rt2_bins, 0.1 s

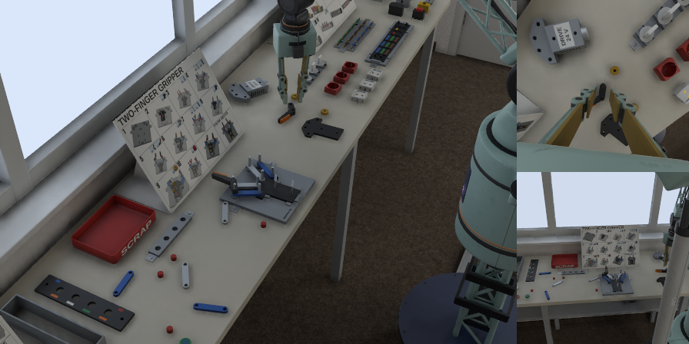R 747 -143 860, 0 0 -100, -80 -60 0, 36. Base. Camera -1 1554 2105, 35 -68 -65, -89 -46 0

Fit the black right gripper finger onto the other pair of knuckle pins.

0 129 128 124 128 128 128 202 128 128 128
